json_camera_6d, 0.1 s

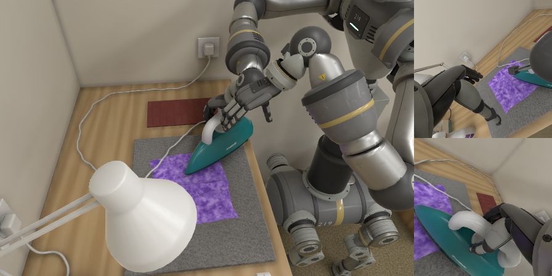R 28 -44 939, -1 73 69, -77 -44 46, 53, tips 13 5 104, 18 70 105, 4 70 105, -10 70 102, -24 77 91. L 89 -40 693, -1 73 69, 99 -7 9, 81, tips 13 10 103, 18 -89 104, 3 -89 105, -11 -90 102, -24 -88 86. Camera 1633, 1 -73 -69
{"right": {"position": [0.028, -0.044, 0.939], "rotation": [-0.638, 0.525, -0.563, -0.770, -0.442, 0.460], "gripper": 0.053, "thumb": [0.013, 0.005, 0.104], "index": [0.018, 0.070, 0.105], "middle": [0.004, 0.070, 0.105], "ring": [-0.010, 0.070, 0.102], "little": [-0.024, 0.077, 0.091]}, "left": {"position": [0.089, -0.040, 0.693], "rotation": [-0.116, -0.682, 0.722, 0.993, -0.074, 0.090], "gripper": 0.081, "thumb": [0.013, 0.010, 0.103], "index": [0.018, -0.089, 0.104], "middle": [0.003, -0.089, 0.105], "ring": [-0.011, -0.090, 0.102], "little": [-0.024, -0.088, 0.086]}}

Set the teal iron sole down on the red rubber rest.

{"right": {"position": [0.028, -0.044, 0.939], "rotation": [-0.637, 0.525, -0.563, -0.770, -0.441, 0.460], "gripper": 0.044, "thumb": [0.013, 0.009, 0.105], "index": [0.018, 0.065, 0.105], "middle": [0.004, 0.065, 0.105], "ring": [-0.010, 0.065, 0.102], "little": [-0.023, 0.070, 0.092]}, "left": {"position": [0.089, -0.040, 0.693], "rotation": [-0.116, -0.682, 0.722, 0.993, -0.074, 0.090], "gripper": 0.081, "thumb": [0.013, 0.010, 0.103], "index": [0.018, -0.089, 0.104], "middle": [0.003, -0.089, 0.105], "ring": [-0.011, -0.090, 0.102], "little": [-0.024, -0.088, 0.086]}}
